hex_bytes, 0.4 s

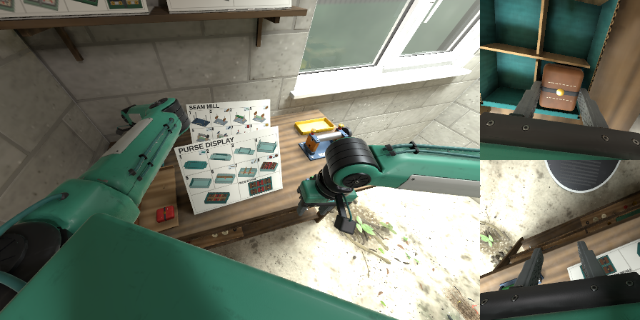R 200 431 189, 0 100 0, -100 0 -2, 52. L -482 617 630, 0 100 0, -27 0 96, 55. Base. Head 17 49. Camera 1535, 0 75 66, 100 0 0

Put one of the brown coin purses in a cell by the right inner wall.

80080080080080080086D8028027FA8008008005CF800800800800800
